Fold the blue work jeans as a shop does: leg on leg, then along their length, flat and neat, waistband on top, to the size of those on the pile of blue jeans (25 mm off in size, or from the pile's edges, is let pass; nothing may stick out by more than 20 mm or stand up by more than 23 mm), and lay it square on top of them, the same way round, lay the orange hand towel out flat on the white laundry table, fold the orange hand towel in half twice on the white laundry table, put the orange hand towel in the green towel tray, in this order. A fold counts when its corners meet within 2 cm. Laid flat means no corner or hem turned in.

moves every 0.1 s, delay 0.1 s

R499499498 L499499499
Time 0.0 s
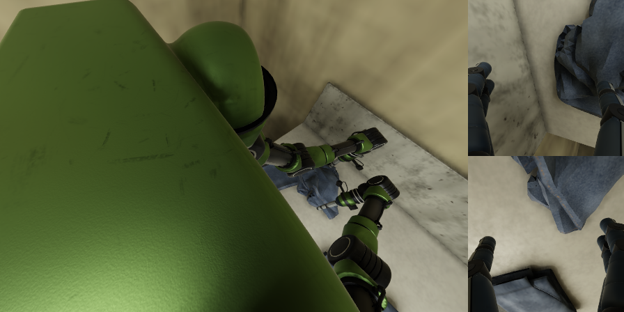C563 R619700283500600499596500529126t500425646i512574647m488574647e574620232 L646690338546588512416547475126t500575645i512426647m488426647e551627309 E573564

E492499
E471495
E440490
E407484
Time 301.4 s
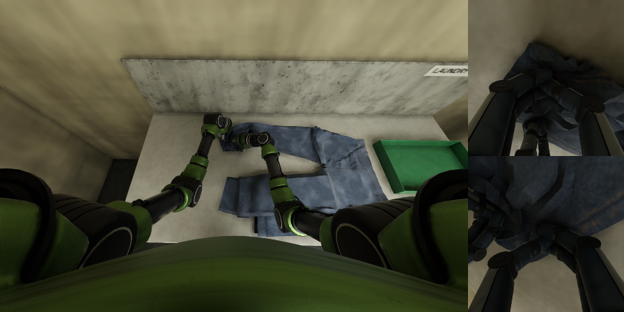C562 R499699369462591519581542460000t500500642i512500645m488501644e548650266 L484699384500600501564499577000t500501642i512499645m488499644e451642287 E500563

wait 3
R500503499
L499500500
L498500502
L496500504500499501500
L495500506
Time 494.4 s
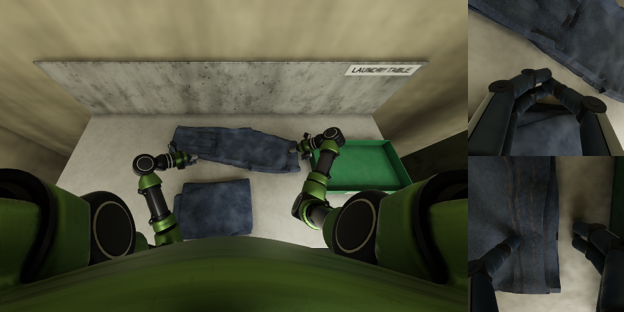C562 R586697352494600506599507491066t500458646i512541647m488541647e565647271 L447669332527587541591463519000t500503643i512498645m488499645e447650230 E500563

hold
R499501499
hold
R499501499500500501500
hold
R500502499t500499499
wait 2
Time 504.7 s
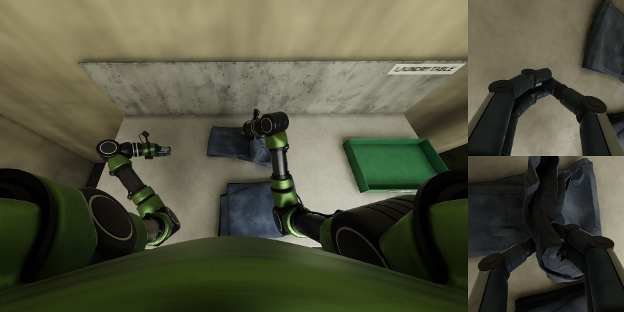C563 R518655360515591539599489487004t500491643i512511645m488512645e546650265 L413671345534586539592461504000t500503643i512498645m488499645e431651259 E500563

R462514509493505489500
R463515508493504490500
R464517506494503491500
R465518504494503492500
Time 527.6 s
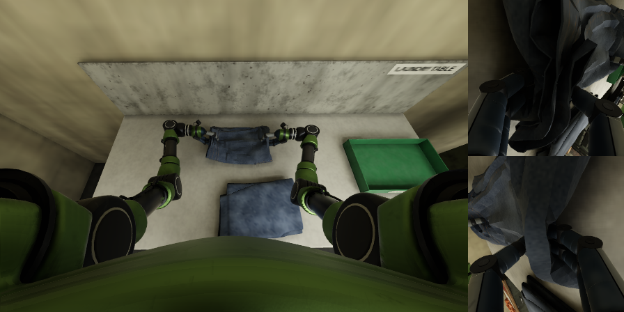C563 R541687370430571508570571492009t500479645i512504647m488505647e564643283 L468689372571571500571429499014t500520645i512489646m488490647e432641289 E500563

R501471497500502500500 L498469497500498500500
R500470497500503500500 L499469496500497499500
R500470496500503500500 L499469496500497499500
R500470496501503500500 L499469496500497499500
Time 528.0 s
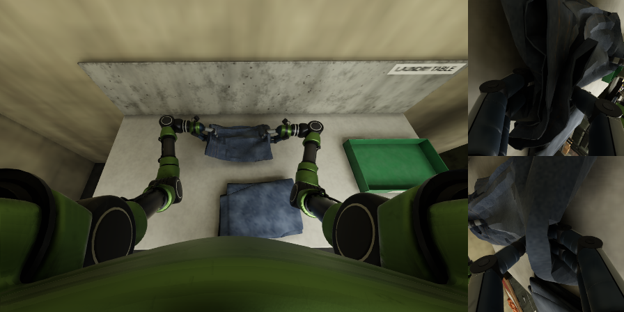C563 R541678369430571509571570491009t500479645i512504647m488505647e563644280 L468679371571571501571429500014t500520645i512489647m488490647e433643286 E500563

R501470496501503500500 L498470497500497500500
R502473497 L498472497500497500500
R502476497500503501500 L498475497500497500500
R502481498 L499480498
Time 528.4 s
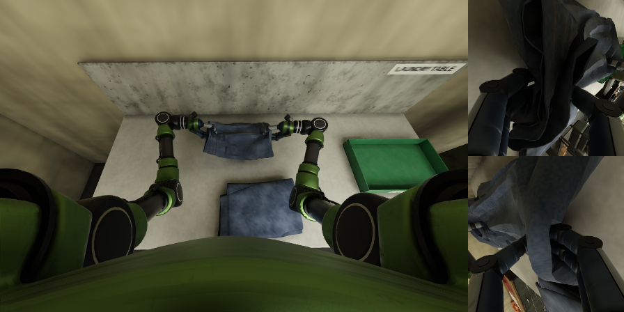C563 R541669368431571512571570489009t500479645i512504647m488505647e562645278 L468670370571571503571429503014t500520645i512488647m488490647e433644284 E500563

R502485498 L498485499500498499500
R502489499 L498490500
hold
R501496499
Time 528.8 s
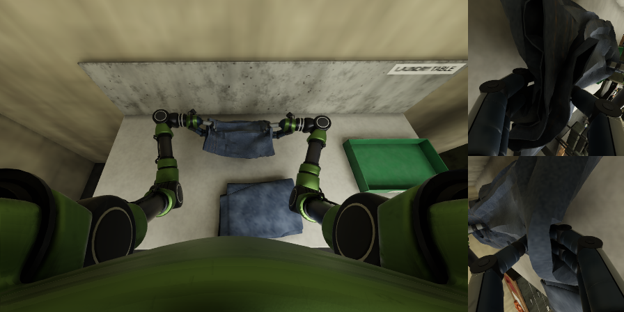C563 R541664368431571513570571487009t500479645i512504647m488505647e562646277 L468665370571571505570429504014t500520645i512488647m488490647e433644283 E500563

hold
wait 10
E506499
E524497
E552495
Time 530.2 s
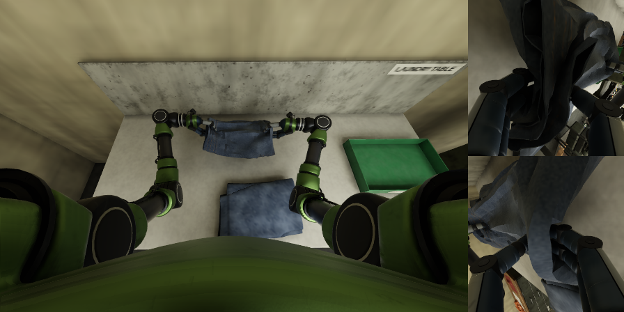C563 R542664368431571513570571487009t500479645i512504647m488505647e563646276 L469665370571570504570429504014t500520645i512488647m488490647e433644283 E500563

E585492
E615489
E639486
E654484
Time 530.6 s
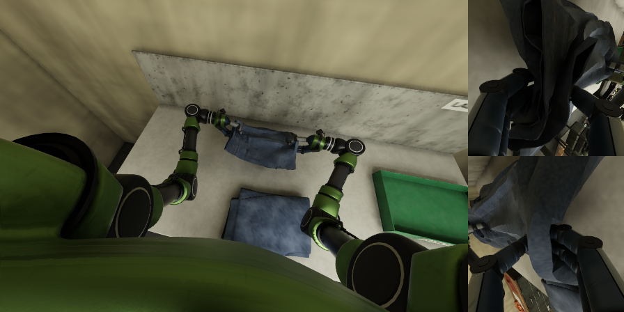C561 R578664348437571533563571467009t500479645i512504647m488505647e572646254 L510665371569570483568429483014t500520645i512488647m488490647e450645298 E517561

E661484
E659484
E648485
E628487
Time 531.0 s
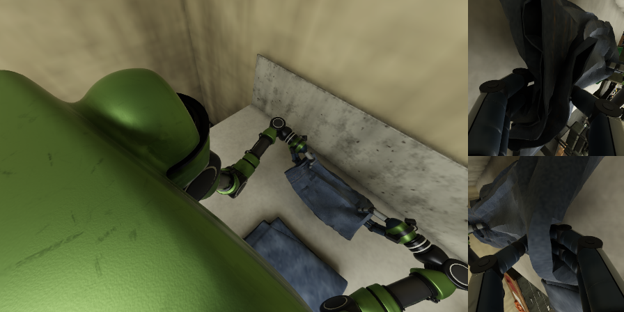C557 R631665271471571564529571436009t500479645i512504647m488505647e568647201 L592666332544570444543429445014t500520645i512488647m488490647e500646311 E555557

E600490
E566494
hold
hold
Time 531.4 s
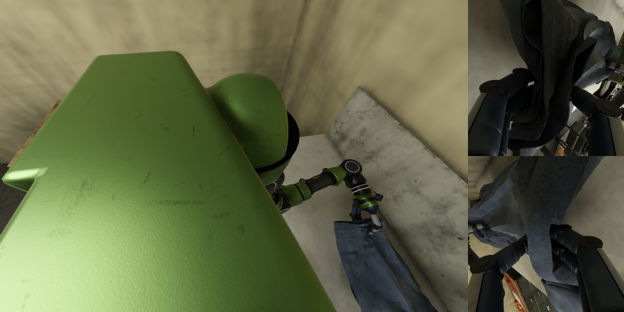C554 R633666203504571571496571429009t500479645i512504647m488505647e545648171 L626667275513570430513429431014t500520645i512488647m488490647e536647300 E583555

hold
hold
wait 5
E496500
E480500
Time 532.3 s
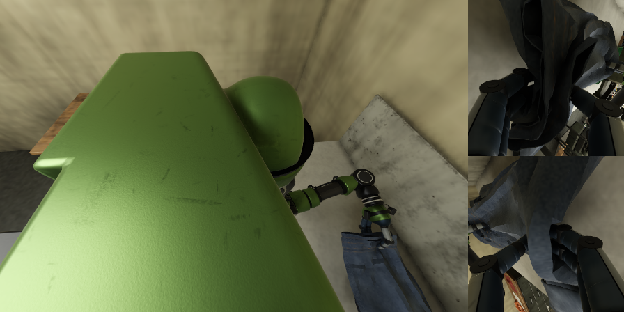C554 R632666196508571570492571430009t500479645i512504647m488505647e542648168 L628667269510570430509429430014t500520645i512488647m488490647e539647297 E586554

E454501
E422502
E391504
E366505
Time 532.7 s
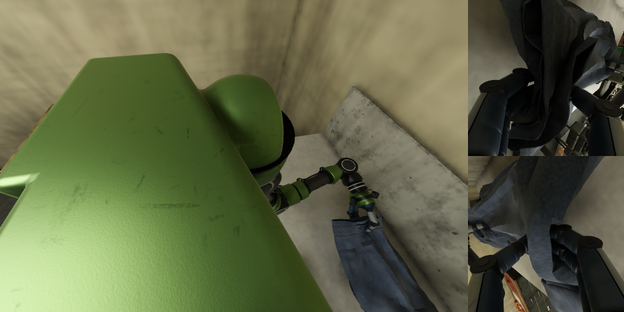C554 R636666217497571571503571429009t500479645i512504647m488505647e551648176 L621667289520570432520429433014t500520645i512488647m488490647e528647303 E577555

E348505
E339505
E340505
E349505
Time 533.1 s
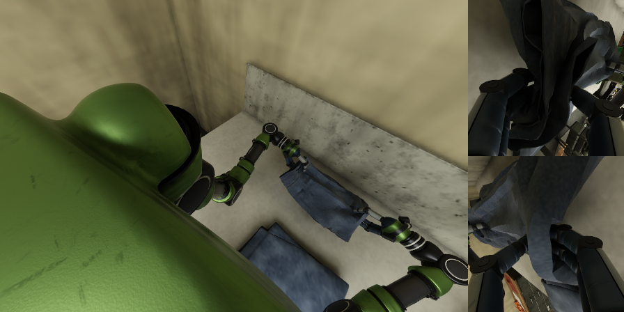C555 R619666300457571556543571444009t500479645i512504647m488505647e573648218 L567667351556570456555429456014t500520645i512488647m488490647e482646310 E542556

E368505
E394504
E426503
hold
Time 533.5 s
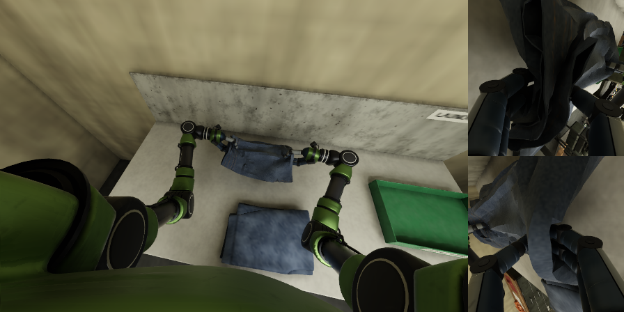C557 R560665358433571522567571478009t500479645i512504647m488505647e568647265 L488667370571570494570429494014t500520645i512488647m488490647e441646289 E508557

hold
hold
hold
hold
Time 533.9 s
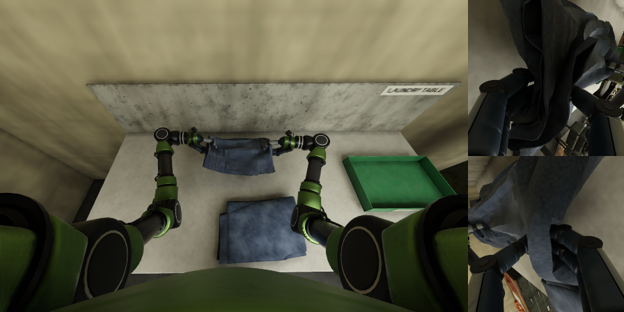C557 R541665366430571513570571487009t500479645i512504647m488505647e562647275 L468667368571570505570429504014t500520645i512488647m488490647e433646281 E500557

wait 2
R501496498 L498496498
R501493497 L498494497
R501489494500499500500 L499490495500501500500
R501486492 L499487494
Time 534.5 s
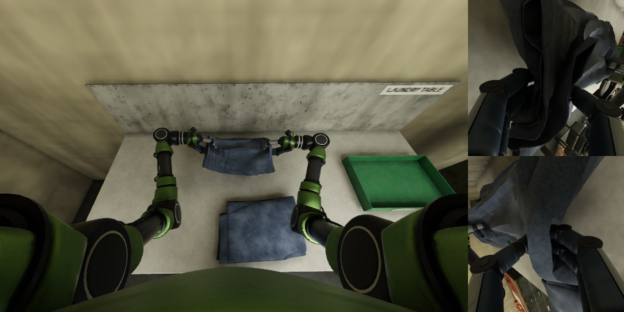C557 R541664366430571513570571488009t500479645i512504647m488505647e562647274 L468666368571570505570429504014t500520645i512488647m488490647e433646281 E500557

R501484491500498500500 L500485492501502500500
R501484491 L500485492
R500486493 L499487492501502500500
R500488494500499500500 L499489494
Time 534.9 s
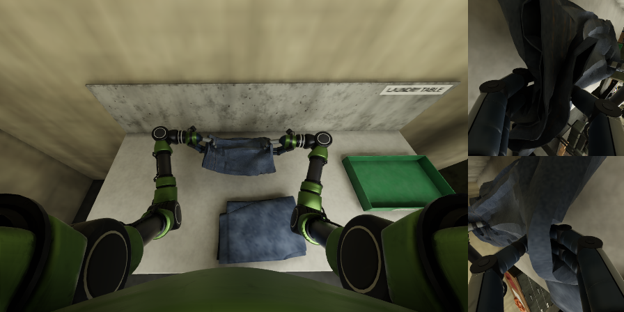C557 R541660363430571511570570489009t500479645i512504647m488505647e562648274 L469662366571570504570429503014t500520645i512488647m488490647e433646280 E500557

hold
L499495498500500500500
hold
hold
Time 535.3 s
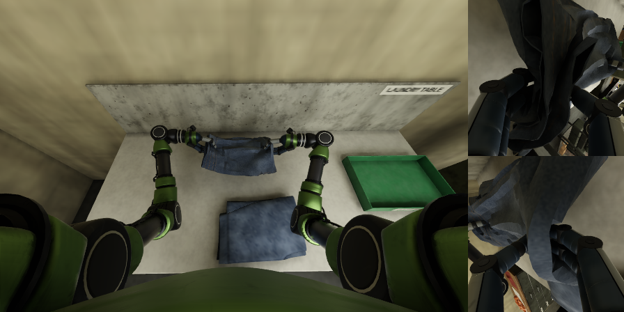C557 R541658362430571511570570489009t500479645i512504647m488505647e562648274 L469660364571571503571429502014t500520645i512488647m488490647e433646280 E500557

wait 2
L498499499 B497499500
B489497501
B478493502
R502497495501500500500 B468489503
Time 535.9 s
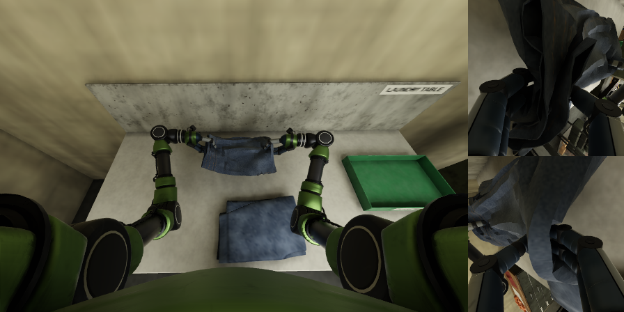C557 R541658362430571510570570489009t500479645i512504647m488505647e562648272 L469660364571571502571429502014t500520645i512488647m488490647e434646278 E500557

B459486504
B451484505
B445482505
R501498500 B440480505
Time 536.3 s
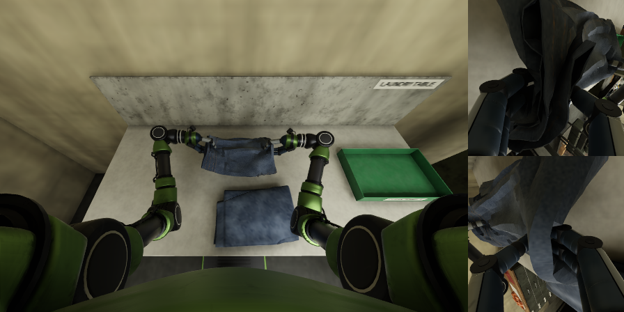C557 R541658361431571511570570489009t500479645i512504647m488505647e562648272 L468660363571571503571429502014t500520645i512488647m488490647e434647278 E500557

B437479506
B435478507
B434478506
B436479506
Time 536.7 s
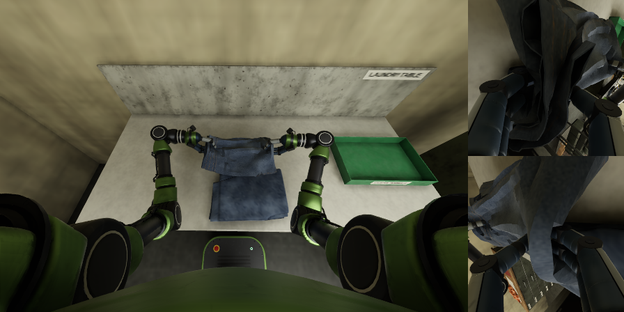C557 R541658362431571511570570489009t500479645i512504647m488505647e562648273 L468660364571571503571429502014t500520645i512488647m488490647e433647279 E500557

B439480506
R500499501 B444482505
B450484504
B458486504
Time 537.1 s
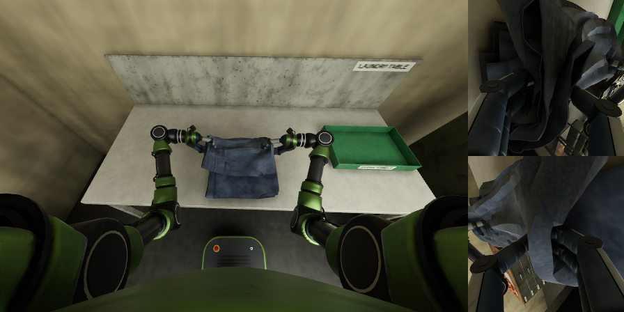C557 R541658363430571511570570489009t500479645i512504647m488505647e562648275 L468660365571571503571429502014t500520645i512488647m488490647e433646281 E500557

L498499501 B467489504
B477492502
B487496501
hold
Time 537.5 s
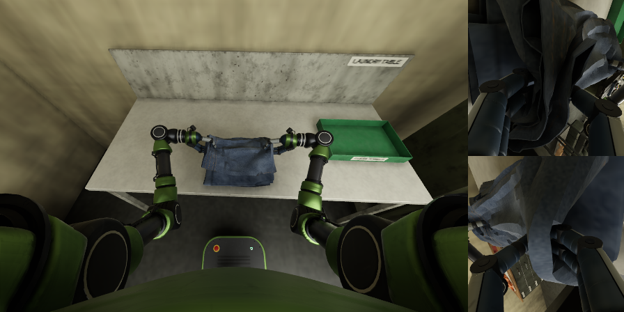C557 R540658363430571511570570489009t500479645i512504647m488505647e562648276 L468660365571571503571429502014t500520645i512488647m488490647e433646281 E500557

hold
hold
hold
hold
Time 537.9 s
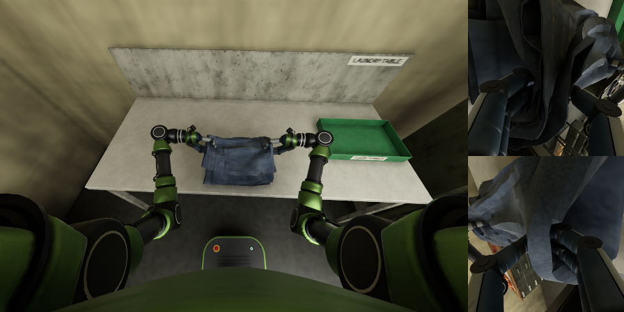C557 R541658362431571510570570489009t500479645i512504647m488505647e562648273 L469660364571571503571429502014t500520645i512488647m488489647e434646279 E500557

hold
hold
hold
hold
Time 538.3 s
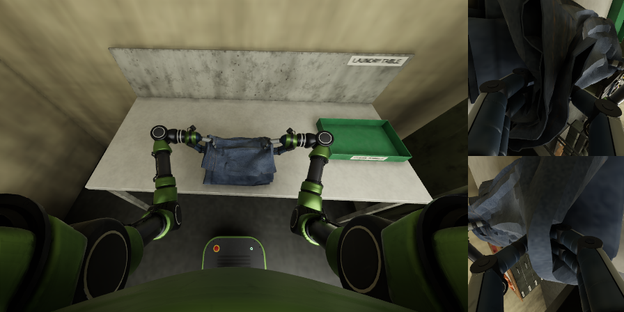C557 R541658362431571511570570489009t500479645i512504647m488505647e562648274 L468660364571571503571429502014t500520645i512488647m488490647e433647280 E500557

R500499499 L500499499
R500499498 L500499498
hold
hold
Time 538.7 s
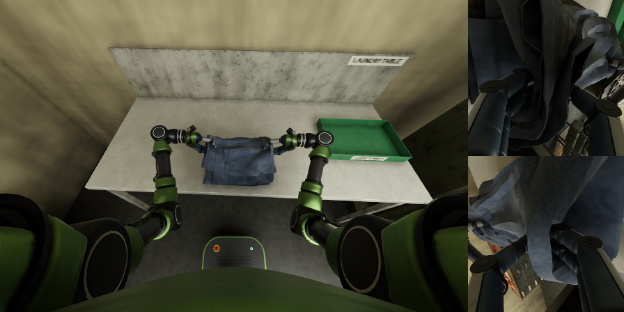C557 R541658362431571511570570489008t500479645i512504647m488505647e562648273 L469660364571571503571429502014t500520645i512488647m488489647e433647279 E500557

hold
hold
hold
hold
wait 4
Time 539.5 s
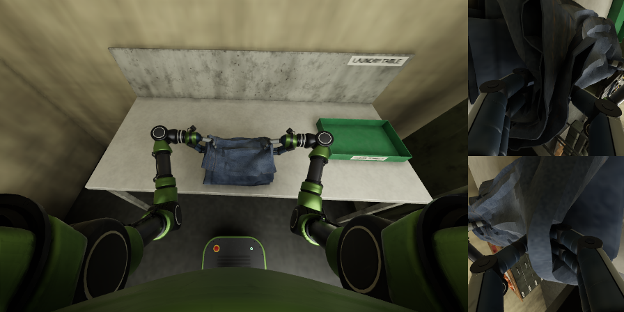C557 R541658362431571511570570489008t500479645i512504647m488505647e562648273 L469660364571571503571429502014t500520645i512488647m488489647e433647279 E500557

R500500499 L499500499
R500502500 L499502500
R500505500 L499505501500501499500
R501508501500499501500 L499508502
R501511501 L500511502500501499500
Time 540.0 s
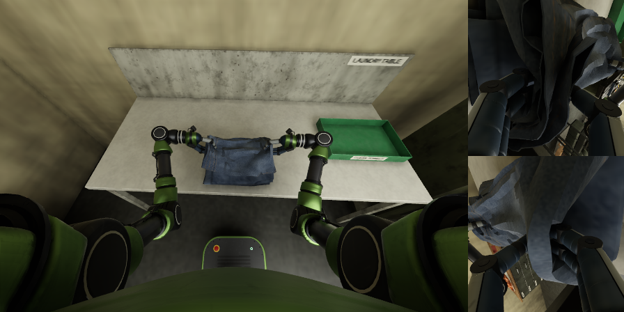C557 R540660362430571511570570489008t500479645i512504647m488505647e562648274 L469662365571570502570429502014t500520645i512488647m488489647e433646280 E500557

R501513502500499501500 L500513503500501499500
R501514501500499501500 L500514502500501499500
R501514502 L500515502500501499500
R501515502501499501500 L500516502500501499500
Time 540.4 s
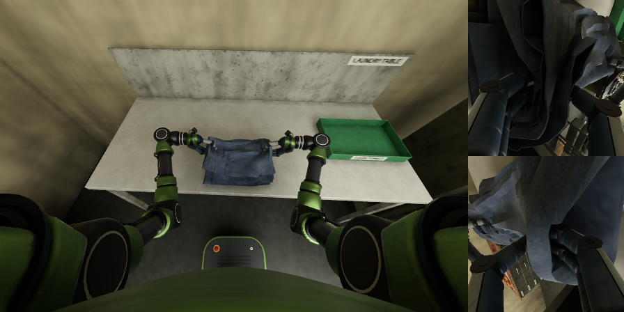C557 R541664363429570509570571490008t500479645i512504647m488505647e562647274 L469666366572569501569428501014t500520645i512488647m488489647e433646281 E500557

R501516502501499501500 L500516503500501499500
R501516502501499502500 L500516503500502499500
R501516502 L500516503
R502516502500499501500 L499516502500501499500
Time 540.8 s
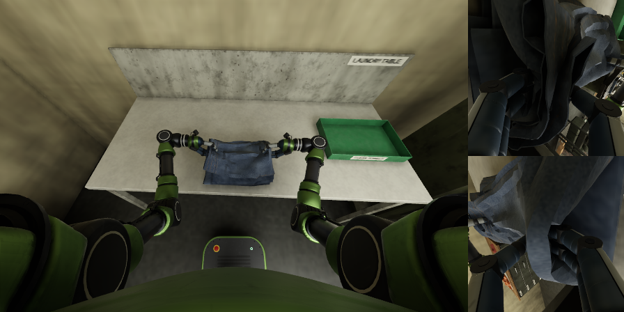C557 R541670364428569509568572491008t500479645i512504647m488505647e563647275 L469672367573569500569427500014t500520645i512488647m488490647e433645283 E500557

R502516501 L499515501
R501516500 L499515501
R501516500 L499516500
R501517500 L499516500
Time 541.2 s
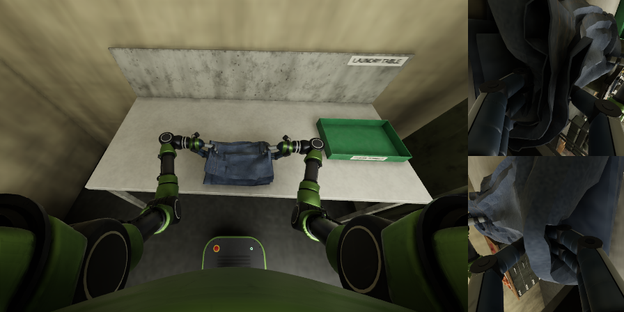C557 R541675365428569509568573492008t500479645i512504647m488505647e563646277 L469678368573568499568427499014t500520645i512488647m488490647e433644284 E500557

R501518500 L499517500
R501518500 L500516500
R501517500 L500516500
R500515500 L500515500
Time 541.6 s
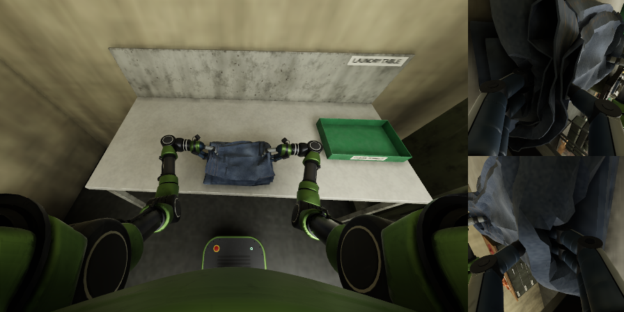C557 R542681366428569508568573492008t500479645i512504647m488505647e564646278 L469683368573568500568427499014t500520645i512489646m488490647e433644285 E500557

R500513500 L500513500
R500511500 L500511500500500500500
R500508499 L500510499m500510496
R500506499 L501509499
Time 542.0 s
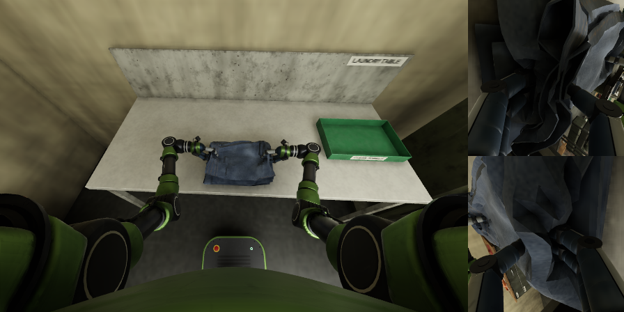C557 R542685366427568509568573492008t500479645i512503647m488505647e564646280 L469686369574568500568426499013t500521645i512491645m488492646e432643287 E500557

L501508499
Li500508497
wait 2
R499502500 L502505498
R499501500 L502503498
R499498499 L502500497
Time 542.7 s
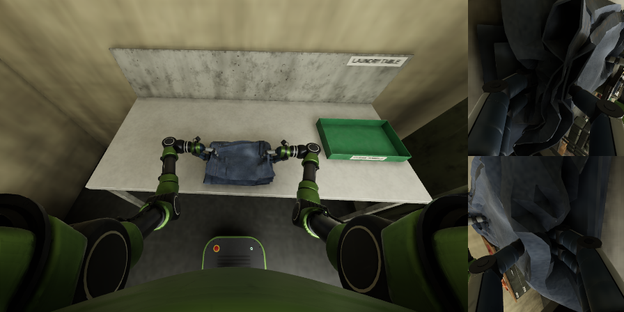C557 R542686367427568509568573492008t500478645i512502646m488504647e564645280 L469687370574568500568426499012t500522645i512493645m488493646e432643288 E500557

R499494498 L502497496
R500492497 L502495495
R500490496 L502494494
R500492494 L501494492499501500500
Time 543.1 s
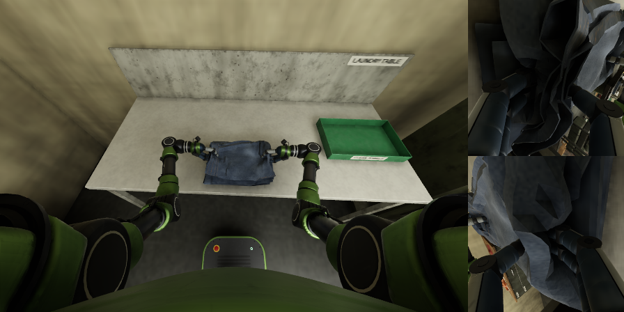C557 R542684366428569509568573492008t500478645i512503647m488504647e564646279 L469686368573568500568427499013t500522645i512492646m488492646e432644286 E500557

R500494492 L500496490
R501497490 L500498489
R501499490 L500500490
R501503492 L500502494
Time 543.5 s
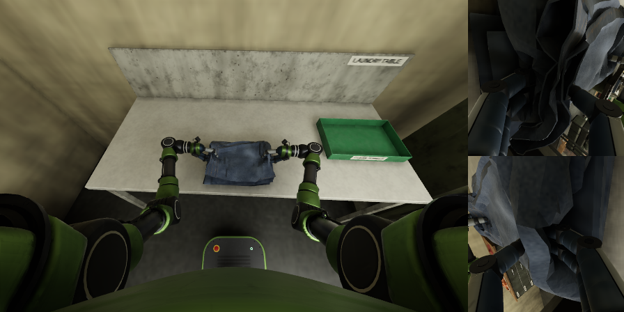C557 R542682364428569509568573492008t500478645i512503647m488504647e563647276 L469685366573568499568427499013t500521645i512490646m488491646e433645283 E500557

R501505496 L500504498
R501506500 L500505500
R501505501 L501505501
hold
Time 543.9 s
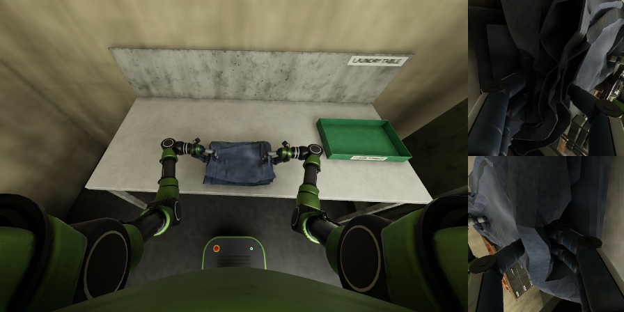C557 R542684362428569509568573492008t500478645i512503647m488504647e563647275 L469686365574568499568426499013t500521645i512491646m488491646e433645283 E500557

hold
hold
R499499500i500489495m500490495 L502502500t500485495
R497497500t500513496i500495496m500495496 L503500500t500489497i500504498m500504498
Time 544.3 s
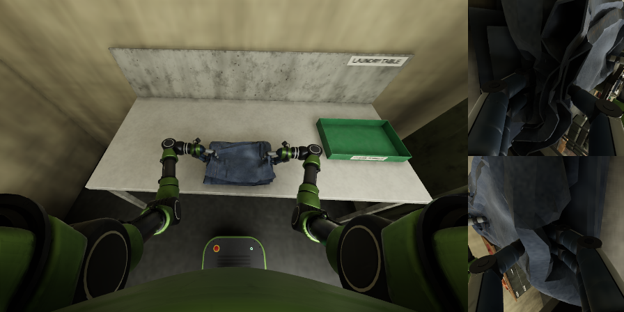C557 R542684363428569509568573492008t500478645i512503647m488504647e563647276 L469686366574568499568426499013t500521645i512491646m488492646e433645284 E500557

R496495500t500503499i500510499m500510499 L504498499500500501500t500499499i500492500m500492500
R495494499t500504500i500512500m500511500 L505496499t500499500i500490500m500490500
R495493499t500494500i500521500m500519500 L505495499t500509501i500481501m500481501
R495493500t500498501i500514500m500512500 L505494500t500503501i500488501m500487501
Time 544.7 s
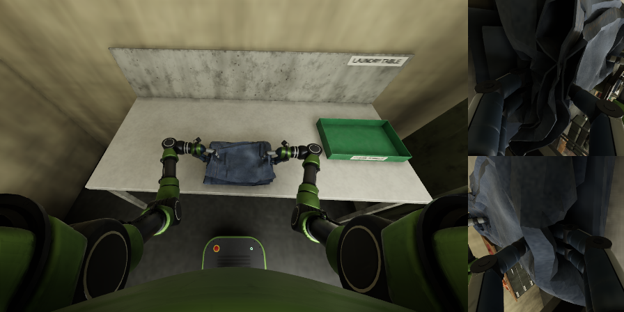C557 R541683363428569509568573492016t500480645i512512646m488514646e563647276 L470685366573568499568427499020t500522645i512485645m488485646e433645283 E500557

R495493500t500489501i500515500m500516500 L505494500t500512500i500480501m500479500
R495493500t500496500i500504500m500505500 L505494499t500505500i500486501m500485500
R495494500t500490500i500509500m500509500 L505494499t500510500i500478500m500479499
R495494500t500497500i500503500m500502500 L504494499t500503500i500483501m500486500
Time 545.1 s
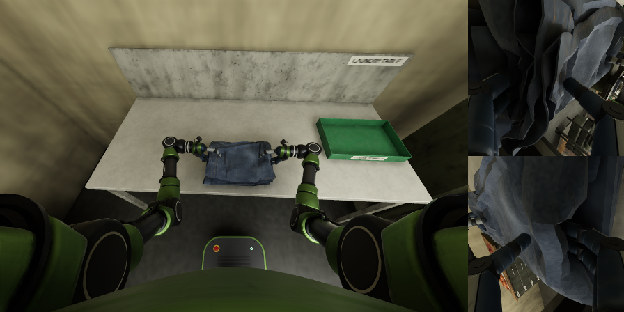C557 R539681363428569508568573492038t500472646i512527646m488528647e562647275 L471683366573568499568427499045t500532646i512471646m488467646e434645283 E500557

R495493500t500489500i500511500m500510500 L504494499500499500500t500510500i500476499m500482499
R495493499t500485500i500515500m500515500 L504495499t500512500i500475498m500481499
Li500477498m500483499
L501499499i500481498
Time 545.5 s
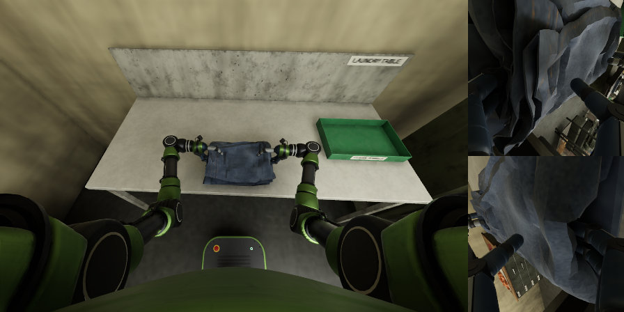C557 R538679364428569509568573492063t500459646i512539647m488539647e562647275 L473680366573568499568427499072t500543646i512454645m488453645e434646282 E500557

Rm500503500 L500501499500500500500
Li500486499m500493500
Li500488500m500495501
Li500489500m500496501
R501499500 L497502499i500490500m500497501
R503499500 L496502499i500491500m500498501
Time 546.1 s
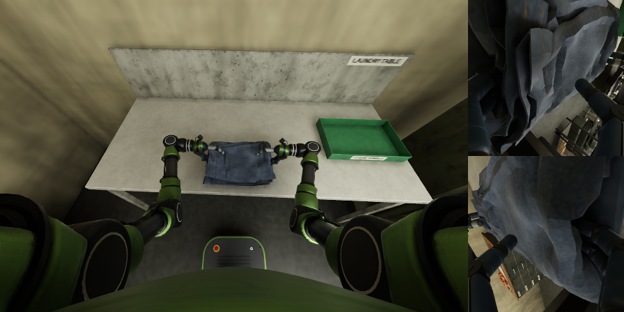C557 R538679364428569509568573492074t500454646i512544647m488545647e561648275 L473680366573569499569427499080t500546646i512451646m488449646e434646282 E500557

R506499500499501500500 L493502499500499500500i500491500m500499500
R508499499 L490501500i500491500m500499500
R511498499500502499500 L486501500500499501500i500491500m500499500
R513498499500502499500 L482500500500499501500i500491500m500499500
